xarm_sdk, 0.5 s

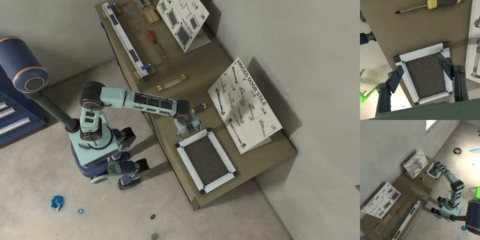R 467 -254 118, 12 -10 -99, 99 1 12, 96. Base. Camera 236 -599 1355, 16 33 -93, 88 -47 -1
arm.set_servo_cartesian([466.6, -253.9, 117.8, 173.3, 5.5, 89.7])
arm.set_gripper_position(592)
base.move(0.0, 0.0, 0.0)

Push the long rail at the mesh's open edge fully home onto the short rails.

arm.set_servo_cartesian([484.0, -225.0, 30.4, 179.7, 0.2, 90.4])
base.move(-0.1, 0.0, 0.0)
